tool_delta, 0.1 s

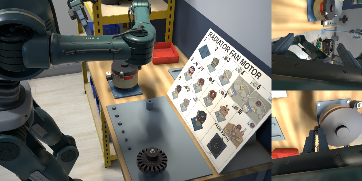R 20 589 1043, 0 100 -1, -91 -1 -41, 9. L -202 532 1204, 40 59 -70, -5 -75 -66, 110. Base. Camera 711, 0 57 82, 100 -1 0

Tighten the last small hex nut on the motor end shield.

R500500500500500532497 B500500500
